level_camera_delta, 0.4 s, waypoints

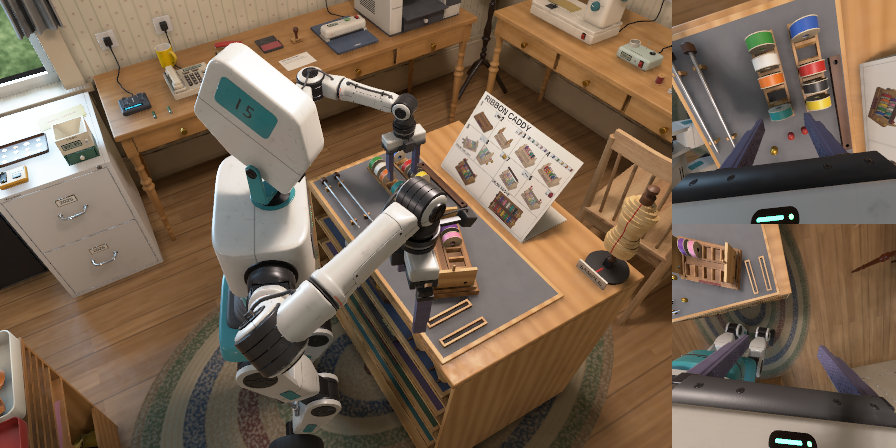R 98 796 515, 0 100 0, 11 0 -99, 128. L 154 1099 1184, 1 100 0, 93 -1 35, 74. Base. Camera 1212, -4 75 66, 100 6 0

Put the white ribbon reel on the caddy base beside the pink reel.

R500500500500500500500 L445524601500486501500 B500500500
